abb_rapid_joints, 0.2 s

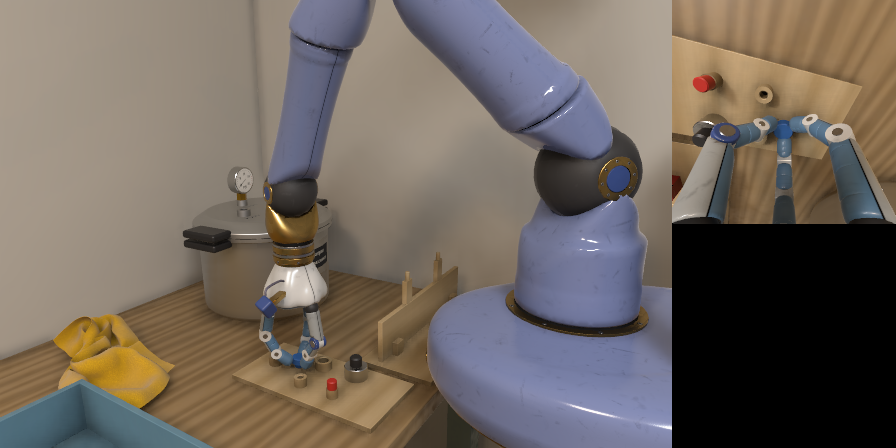R joints -31 40 -34 125 48 29 -9, 429 14 30, 0 0 -100, 86 -51 0, 18, tips 0 -17 146, 14 8 146, -15 9 146. Torso joints 594. Base. Camera 127 661 413, 33 -91 -25, -94 -34 -3
MoveAbsJ [-31.5,39.9,-33.8,124.9,47.6,28.7,-8.7], vmax, fine, tool0;
g_MoveTo 17.6;
Set_thumb [0.0,-17.2,146.3];
Set_index [13.8,8.0,145.6];
Set_middle [-14.7,9.1,146.5];
Set_torso [593.9];
Set_base [0.0,0.0,0.0];

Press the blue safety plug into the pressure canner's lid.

MoveAbsJ [-34.5,36.7,-38.1,124.8,43.3,32.3,-5.3], vmax, fine, tool0;
g_MoveTo 3.0;
Set_thumb [0.0,-8.4,142.4];
Set_index [3.1,2.2,140.1];
Set_middle [-2.2,1.1,140.4];
